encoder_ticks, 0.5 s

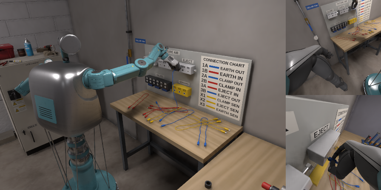R joints 95 29 -61 40 26 -97 115, 678 -471 314, 44 -6 -90, -29 -96 -7, 0, tips 16 36 106, 18 57 109, 6 45 63. L joints -20 54 49 128 101 -87 1, 305 350 231, -17 -38 -91, -91 42 0, 96, tips 15 12 123, 21 -106 124, 4 -106 125. Torso joints 316. Base. Camera -717 -1038 790, 77 49 -41, 51 -86 -6
3131,2372,1351,2498,2349,946,3359,0,16,36,106,18,57,109,6,45,63,1818,2665,2602,3506,3195,1063,2064,96,15,12,123,21,-106,124,4,-106,125,316,0,0,2048

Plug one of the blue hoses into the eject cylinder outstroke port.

3156,2319,1345,2377,2338,1010,3330,1,21,60,89,24,32,89,6,45,63,1820,2670,2594,3502,3194,1068,2065,96,15,12,123,21,-106,124,4,-106,125,316,0,0,2048
